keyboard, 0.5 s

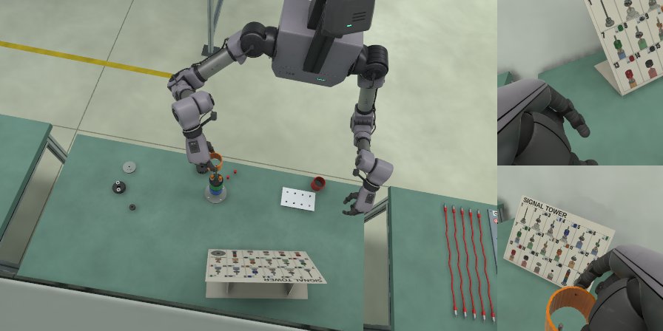R -19 1093 500, 37 93 6, 8 4 -100, 34, tips 15 12 125, 23 77 126, 5 45 63, -12 43 56, -28 40 51. L 541 1293 406, -30 95 5, 6 -4 100, 14, tips 15 -26 125, 22 -67 126, 5 -43 74, -11 -40 66, -27 -37 59. Base. Camera 1452, 9 91 41, 99 -10 0

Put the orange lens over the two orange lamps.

R> d7 f100 w1 x15
